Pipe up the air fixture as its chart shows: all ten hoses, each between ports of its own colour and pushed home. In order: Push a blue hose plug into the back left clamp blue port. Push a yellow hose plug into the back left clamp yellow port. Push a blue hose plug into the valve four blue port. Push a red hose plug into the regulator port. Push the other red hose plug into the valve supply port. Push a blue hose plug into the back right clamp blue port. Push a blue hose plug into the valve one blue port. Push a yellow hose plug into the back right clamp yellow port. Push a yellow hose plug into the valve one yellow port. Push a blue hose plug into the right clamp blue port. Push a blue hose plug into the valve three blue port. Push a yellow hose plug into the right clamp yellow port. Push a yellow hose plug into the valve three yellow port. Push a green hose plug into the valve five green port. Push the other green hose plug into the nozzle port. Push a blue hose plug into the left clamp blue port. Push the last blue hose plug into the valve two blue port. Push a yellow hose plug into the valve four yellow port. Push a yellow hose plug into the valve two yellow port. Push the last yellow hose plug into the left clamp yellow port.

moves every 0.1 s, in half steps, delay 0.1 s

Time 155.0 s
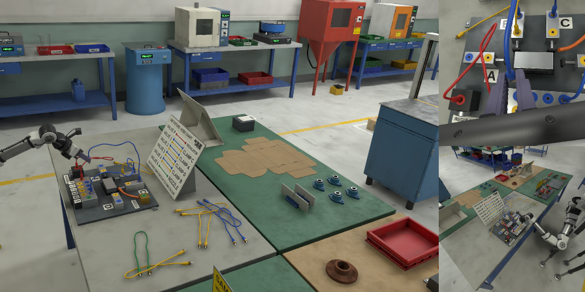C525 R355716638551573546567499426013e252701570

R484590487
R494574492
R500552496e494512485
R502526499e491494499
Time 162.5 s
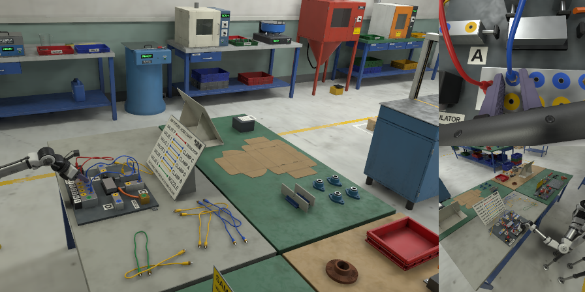C525 R354734638551573546567500426022e247708566

R481472486
R474454478e469484493
R468444474e465478493
R470436475e468474496
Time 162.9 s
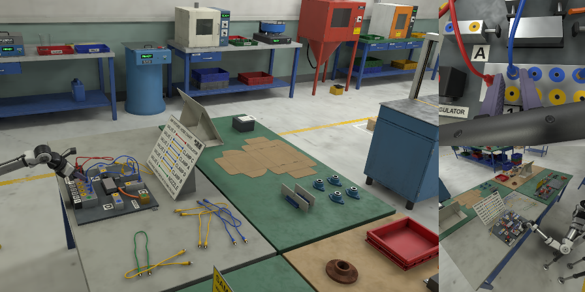C525 R350728634551573546568500426022e242705565

R476434478500500500500e475474502
R484446483e483476505
R487460490
R494478496
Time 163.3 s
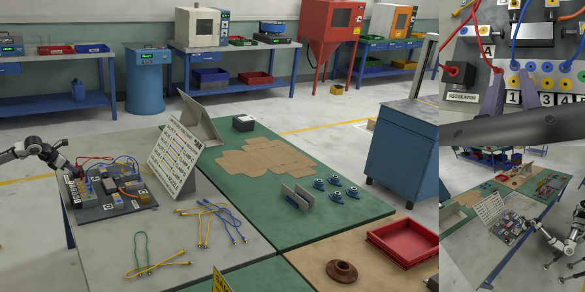C525 R345715630551573546568500426022e238701565

hold
R502500499
hold
hold
R511494480503508503500
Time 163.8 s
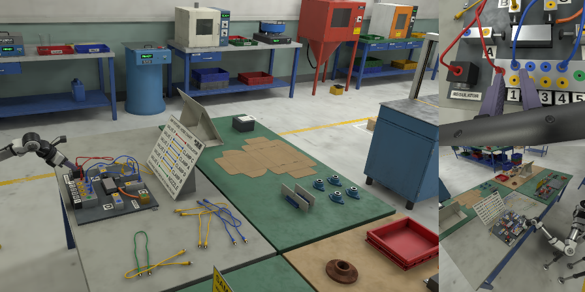C525 R345714630551573546567500426022e238700566

R523486456507516506500
R538476430512524508500e503482512
R545470416515528511504e508474518
R549464410516532513500e513468527
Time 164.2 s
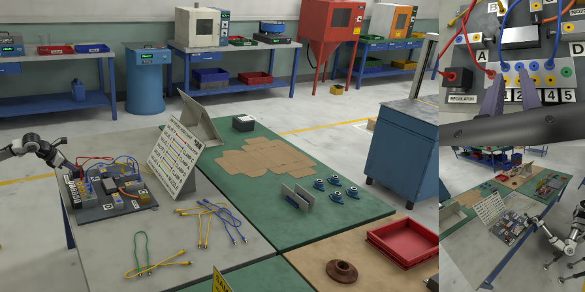C525 R351711620553572544558507419022e239697568

R550464412516532513500e519466531
R550466417515532511497e525464533
R551468420517534510500
R551476425518534512500
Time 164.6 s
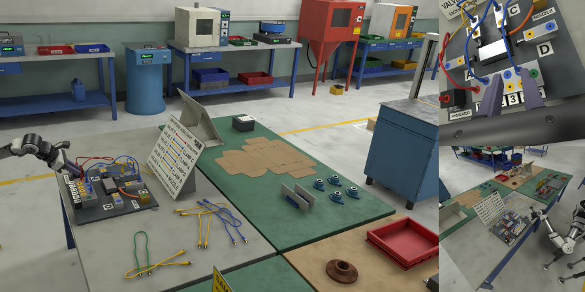C525 R362703600557572540534523409026e243690574

R551484429518532512500
R546492433517532510500
R542496439519532509500e536472524
R542498444519532509500e538468523
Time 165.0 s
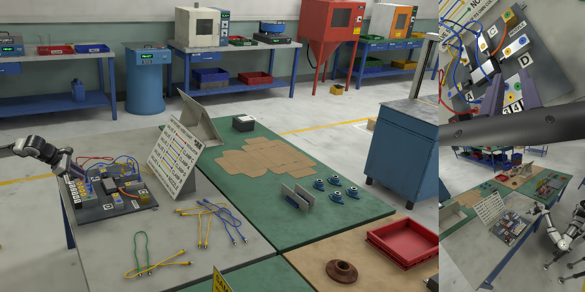C525 R372701587559572536511537408023e252684580

R544500445520530511500e545468525
R545502447521530509500e549472523
R542504446521532509504e548474521
R540502451521532509500
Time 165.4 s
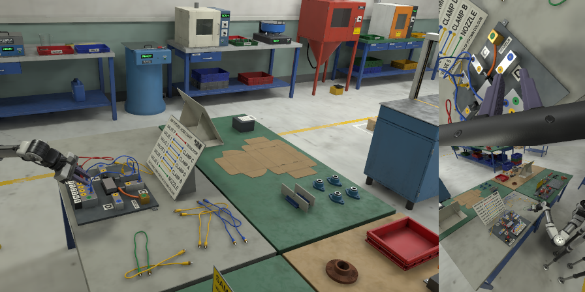C525 R380701577561571534492549413023e261678585

R540500451521530509500
R540504451521530509500
R540506451521530509497
R540504455521530509500
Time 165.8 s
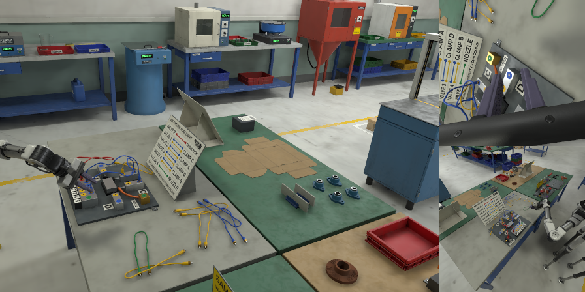C525 R389702566564571530468561427027e272673589

R541504457521530509500
R541504459523530508500
R541506459523530508503e554466506
R540504460523530508500
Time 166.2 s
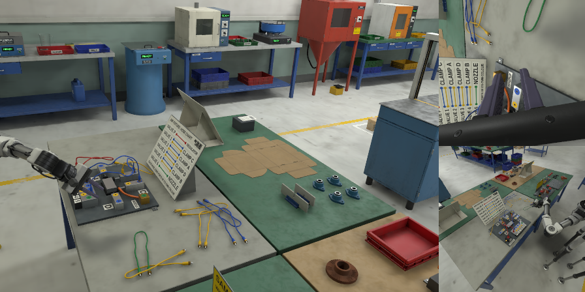C525 R397702558566570528452567444024e283668590

R540504460523530508500
R540506460522530506500
R539506462522530506495
R537506465524530505500
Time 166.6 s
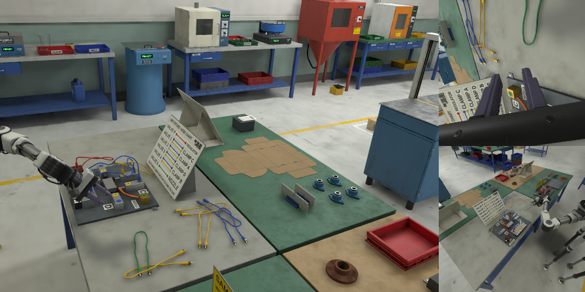C525 R406704549568569525437572469030e294662590

R537506465524530505500
R538508467524530505500
R539508469524530505500
R540508466524530505500
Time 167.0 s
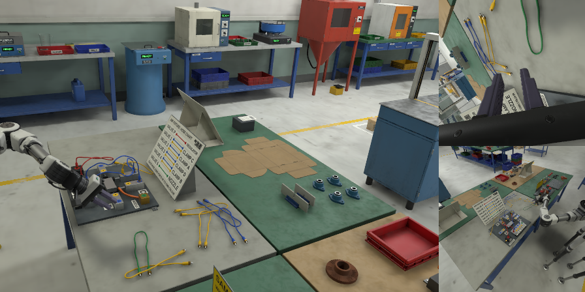C525 R413705543569568522431572492025e304657589

R540508466524528505500e552470485
R541508468526528505504
R541510472526528505500
R541510472526528505500
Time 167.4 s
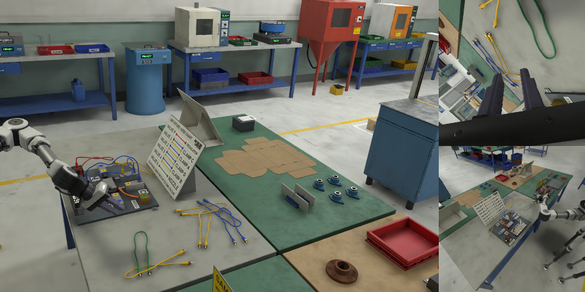C525 R422707536571567520430568522025e315652585

R541510472526528505500
R544510471526528505497
R545512473526528505500
R545512473526528505500
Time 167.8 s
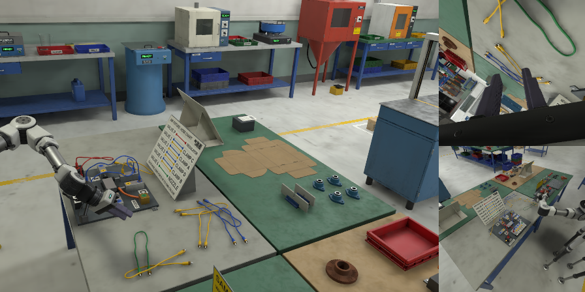C525 R430709531572567518434560545029e325648581

R543510473525528503500
R544510475525528503500
R545512479527528502500
R545514479528528504500
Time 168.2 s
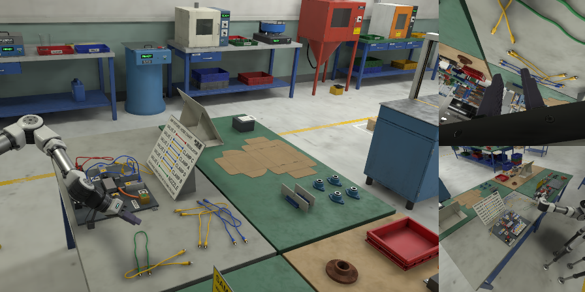C525 R439711526574565516443548567026e333645575

R545514477527528502500
R544516480527526502500
R542520482527526502504e538488467
R544522482527526502500
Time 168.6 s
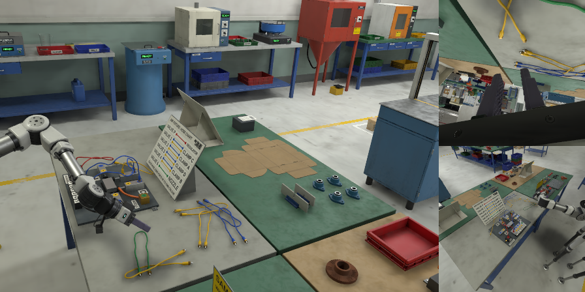C525 R449715522576564514459530586026e342643569

R545524483527526502500
R550530484529526501500
R556536488529526501497
R563548489527526502500
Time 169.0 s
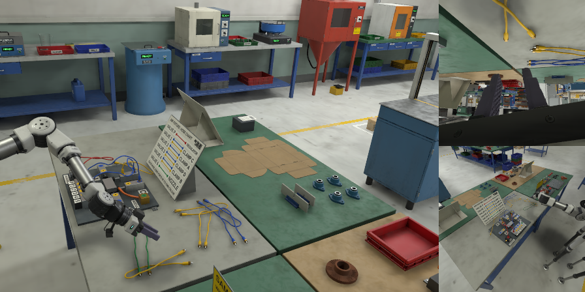C525 R458720519577563512473514595030e350644561

R568558491524522501500
R567574494515516500500
R558582500
R541576505
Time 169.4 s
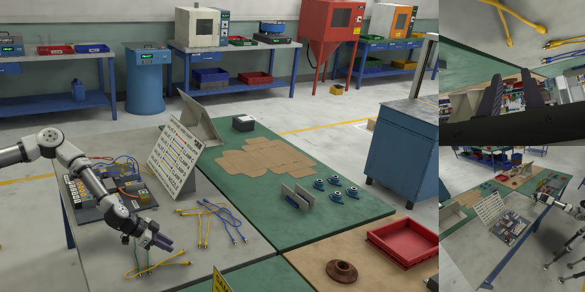C525 R473735518578562510487500599027e359654552

R526556505500500500500
R512530502
R503510501500500500504
hold
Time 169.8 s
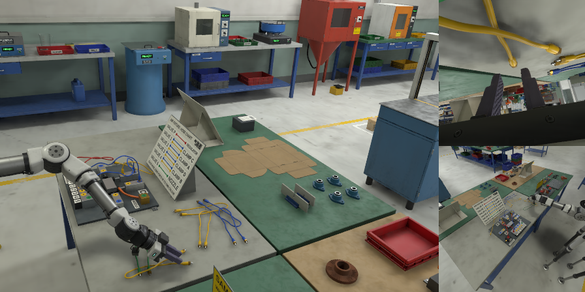C525 R476743519578562510487500599027e362661549

hold
R500500500
R500500500500500500497
hold
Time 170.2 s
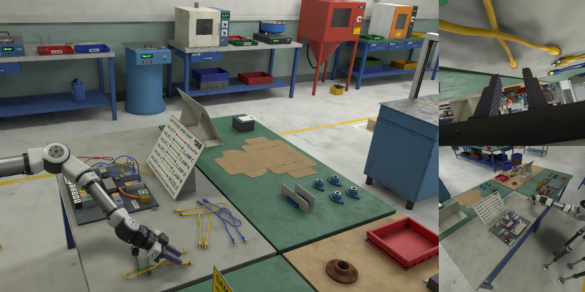C525 R476743519578562510487500599031e362661550

hold
R505504502500500500494
R510510502
R513516505
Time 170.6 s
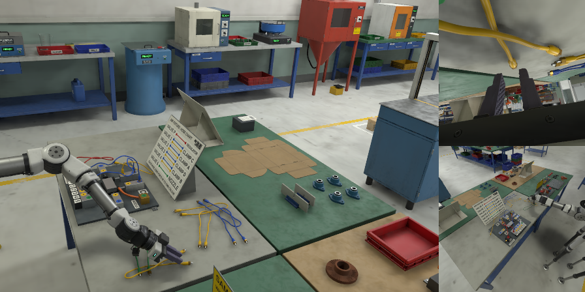C525 R477744519578562510487500599022e362661549

R516520506
R518522508
R520522507
R517516504
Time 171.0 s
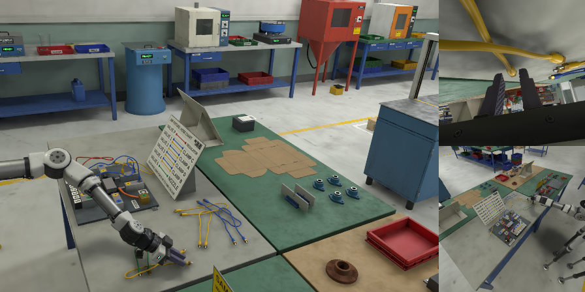C525 R481748520578562510487500599022e364665546

R511512500
hold
hold
hold
R503502501500500500478
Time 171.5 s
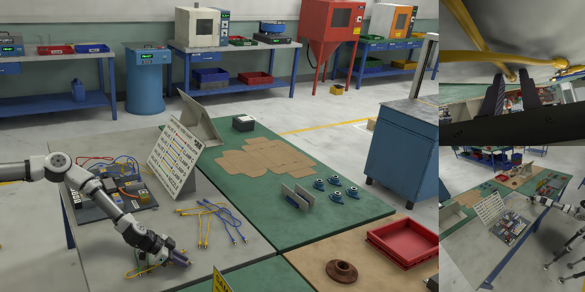C525 R482749520578562510487500599022e364667545

hold
hold
hold
hold
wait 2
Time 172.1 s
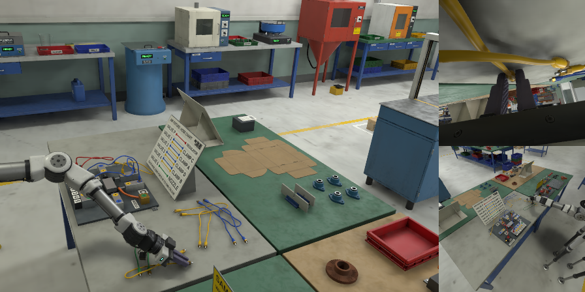C525 R482749521578562510487500599012e364667544

hold
R496480495
R494454492e499458507
R492422486
R489408479
R485404463
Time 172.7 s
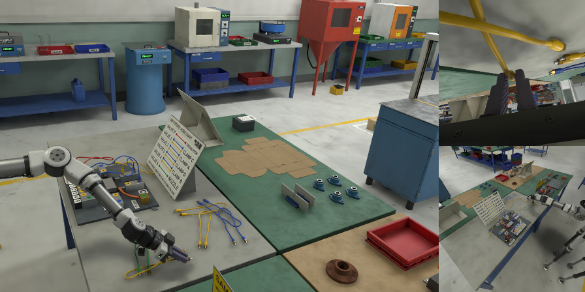C525 R480736518578562510487500599012e363656546

R483408449499500498500
R479414435497500499500e495436489
R478420431497500499500e496440484
R477420429497500497500e497442482
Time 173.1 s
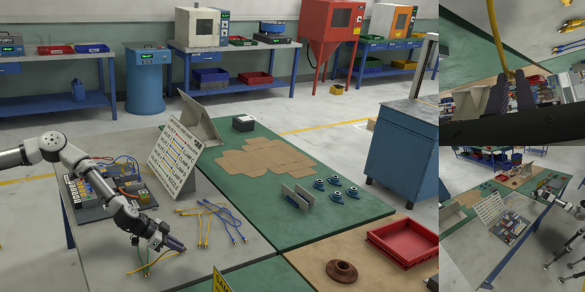C525 R477718506579561509487501599012e362643545

R477420429495498498500
R480416430495498498500e495464489
R481412439494498496500e495476498
R490402461491494495500e491486510
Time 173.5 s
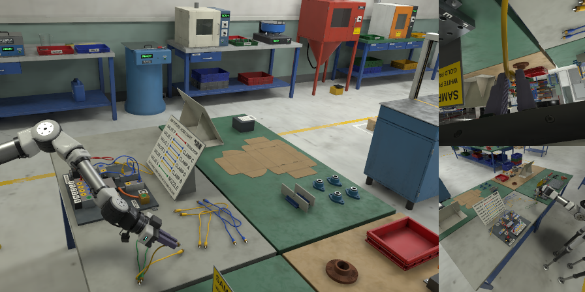C525 R472702492580560508486505599012e361635543

R498394484489490494500e486486514
R502394499484484494500e487496516
R502396506480478493500e490498513
R502402510477474492500
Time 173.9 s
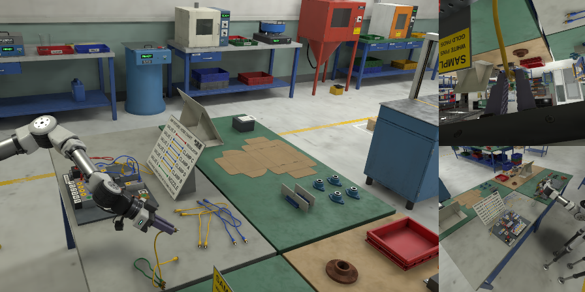C525 R472683490581557510479514597012e359633546

R501412513479472491500
R501422517478472490500e499500503
R499432518476472490500e502510504
R496440521476470490500e501504502
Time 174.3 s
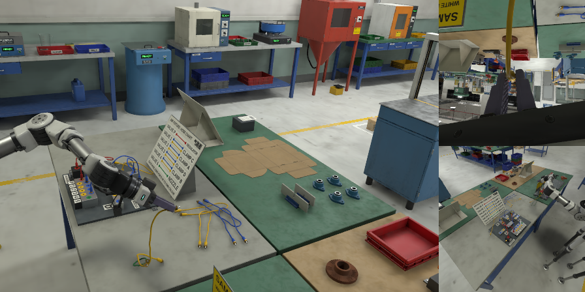C525 R472664493582554517460533586012e358632546

R496442521478470490500
R497444523478472490500
R499448529478472490500
R499454533478472488500
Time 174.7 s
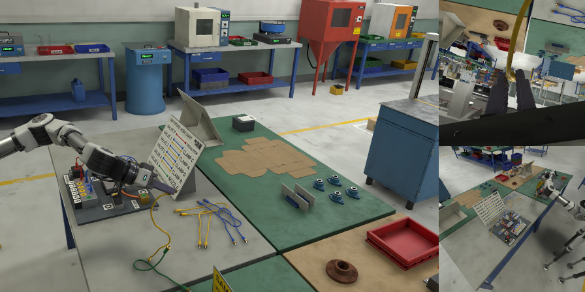C525 R471654497582552525449547572012e358631546

R499458533479472487500
R499460535479472487500
R501462534479472487500
R501472530483478490500e498490496
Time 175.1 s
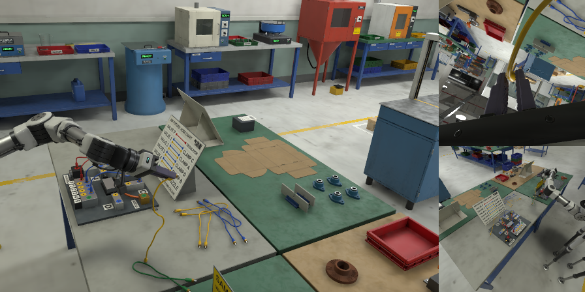C525 R471645504581549533441561553012e358630546

R500480522488484492500
R501488513
R500496504
hold
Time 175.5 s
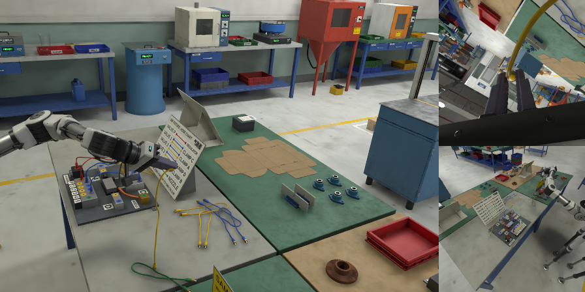C525 R471641508580547538440568543012e357629546

hold
hold
hold
hold
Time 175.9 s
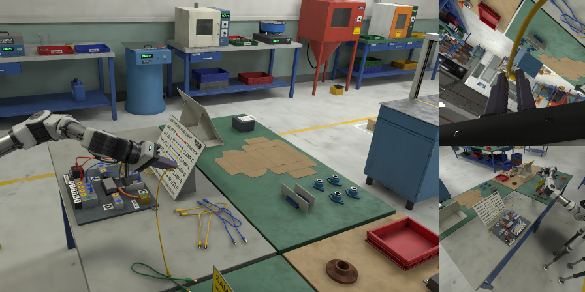C525 R471641508580547537440567543012e357629546

hold
hold
hold
hold
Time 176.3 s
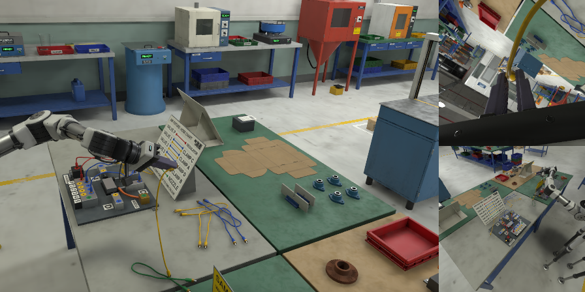C525 R471641508580547537440567543012e357629546

R500500500500498500500
hold
hold
hold
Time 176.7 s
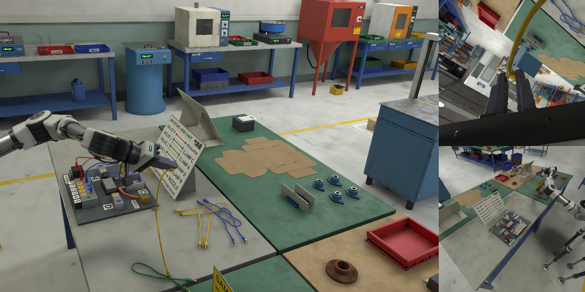C525 R471641508579547538440567542012e358629545

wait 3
R497486508495494498500
R491472521489488494500e500506504
R486456534485480489500e500512506
R484454546481474486500e499508507
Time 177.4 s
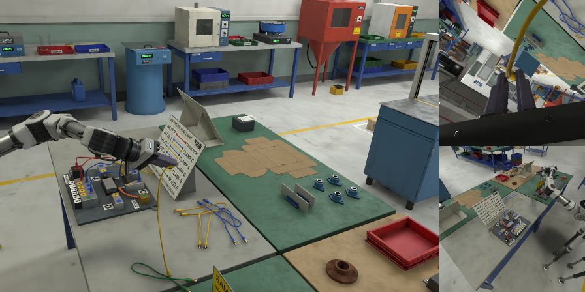C525 R470638511579547540439571536012e357630546

R483462548479470487500
R481478547479468487500
R482492546481468486500
R485500547480470484500
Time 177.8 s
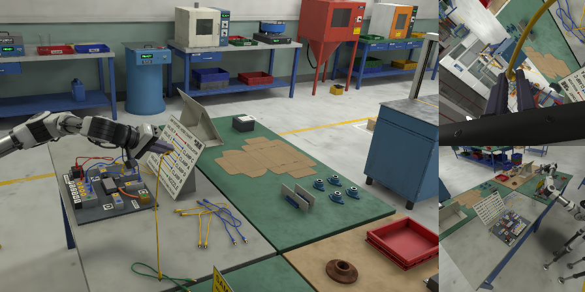C525 R466631520574546550442580513012e357630548

R485502547480470484500
R483502548481470486500
R486504549481468486500
R488504550480468484500e497504508
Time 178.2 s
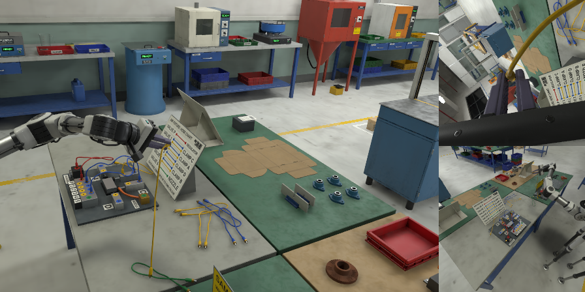C525 R463631530567546558450586490012e356632550

R488506550482470484500
R487504551484470483500
R488508550484470483500
R490508550484468483500e498500501
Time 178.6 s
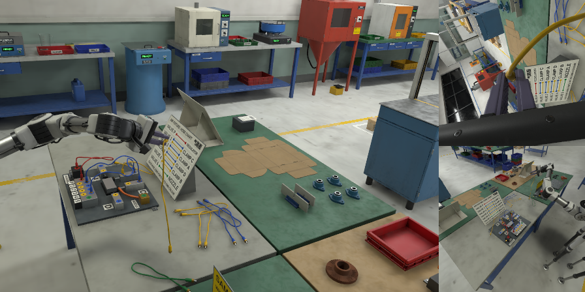C525 R460633542558546567468589468012e356634552

R491508547484468483500e498496501
R489504546484470483500
R488508544485470480500
R490512543485470480500
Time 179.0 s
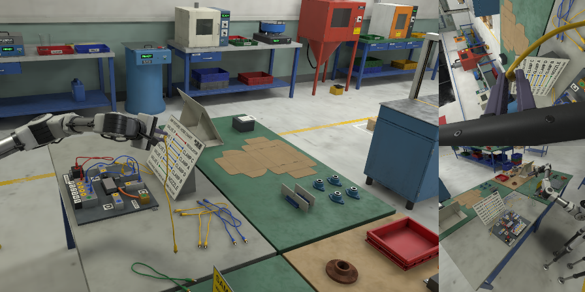C525 R458634550550547573485588454012e355635552

R490512539487470479500
R491512536487470479500
R492512534487470479500
R494516533486470478500
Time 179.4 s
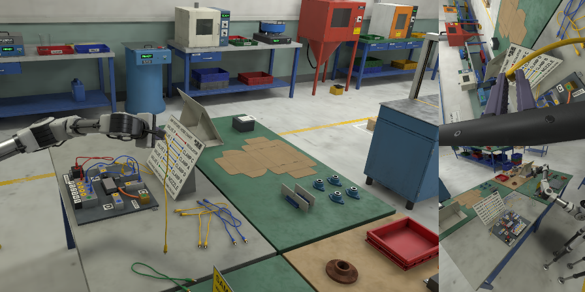C525 R456636558541547578508583446012e357638552

R495522530484472478500
R497526529484472478500
R498528527484472478500
R499532524486472478500e508516492
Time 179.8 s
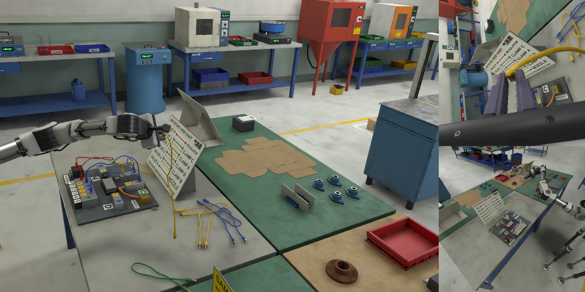C525 R455642565531550581535573441012e359642551

R499534524486472478500
R497536525485472480500
R495538526485472480500
R494540526485470480500
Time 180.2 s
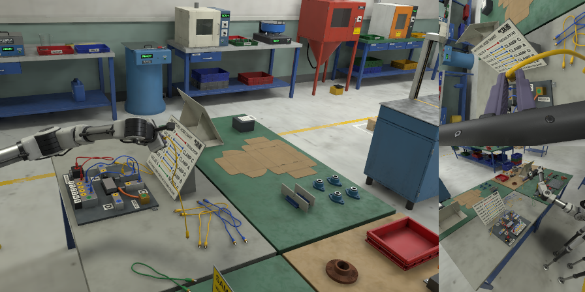C525 R455648569523554581554562443012e360646549

R493538529486470478500
R490540532487470479500
R486540538489470479500
R481542543488468481500
